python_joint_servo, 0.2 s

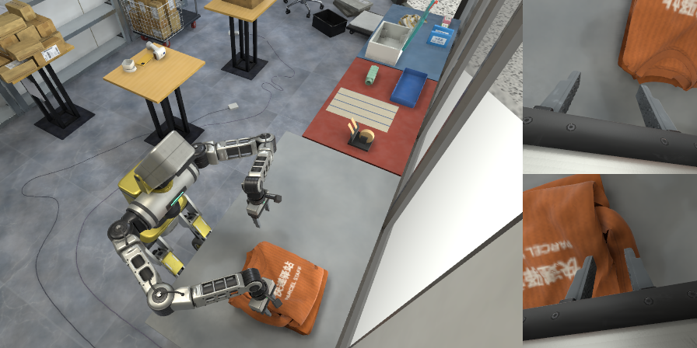R joints 92 24 -91 71 -103 75 44, 617 -122 140, 37 3 -93, 8 -100 0, 40. L joints 95 43 -75 115 -90 102 76, 418 153 221, 21 2 -98, 8 -100 0, 77. Torso joints 345. Base. Camera 745 -428 1391, -30 52 -80, 86 51 1
right.servo_j([1.609, 0.418, -1.582, 1.240, -1.800, 1.313, 0.774])
right.gripper.move(0.040)
left.servo_j([1.665, 0.746, -1.310, 2.003, -1.577, 1.789, 1.324])
left.gripper.move(0.077)
torso.move(0.345)
base.move(0.000, 0.000, 0.000)

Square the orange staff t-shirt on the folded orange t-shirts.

right.servo_j([1.584, 0.372, -1.582, 1.129, -1.806, 1.273, 0.715])
right.gripper.move(0.041)
